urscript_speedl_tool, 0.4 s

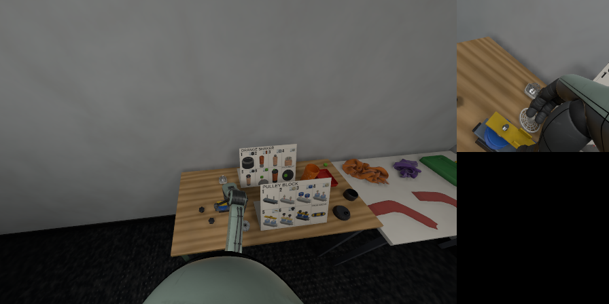R -4 838 474, -1 100 4, -20 -4 98, 48, tips 20 22 149, 30 90 150, 8 90 150, -13 48 80. Base. Head -5 43. Camera 976, 0 69 73, 100 0 0

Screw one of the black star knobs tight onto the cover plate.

speedl(in_tool([0.137, -0.071, 0.027, 0.03, 0.02, -0.91]), a=5)
rq_move(144)
set_thumb([0.000, 0.000, 0.000])
set_index([0.000, 0.000, 0.000])
set_middle([0.000, 0.000, 0.000])
set_ring([0.000, 0.000, 0.000])
set_base([0.000, 0.000, 0.000])
set_head([0.00, 0.00])
